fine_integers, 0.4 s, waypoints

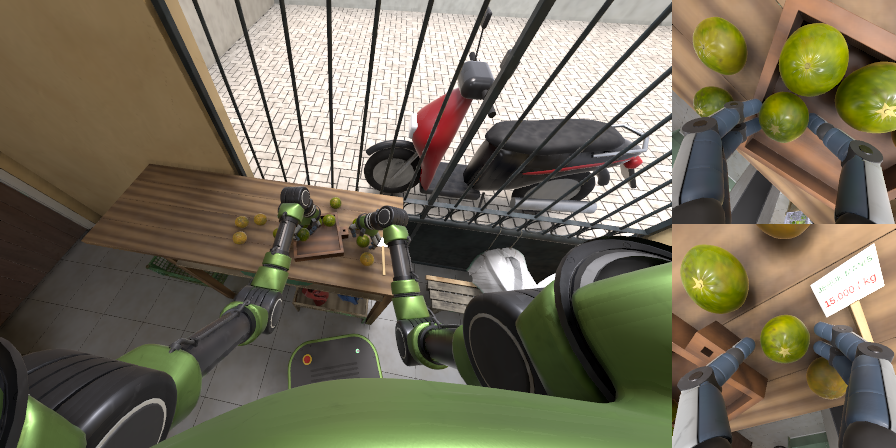R 517 -184 37, 2 3 -100, -65 -76 -4, 65, tips 0 -41 145, 12 41 147, -12 41 147. L 573 54 46, -10 29 -95, 32 -90 -31, 46, tips 0 32 145, 12 -32 146, -12 -31 146. Base. Camera 103 -11 845, 53 -8 -85, -15 -99 0
51730,-18400,3702,-29154,10769,-219,6492,0,-4133,14536,1152,4071,14689,-1151,4067,14680,57339,5352,4608,-27887,-4797,705,4603,0,3181,14474,1152,-3185,14633,-1152,-3080,14629,0,0,0

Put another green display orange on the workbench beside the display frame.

54437,-13745,8702,-27995,11859,-780,6498,0,-4163,14537,1151,4110,14690,-1151,4106,14682,57922,9309,8608,-27651,-6103,909,3144,0,2363,14310,1151,-2478,14483,-1151,-2475,14540,37,-17,6
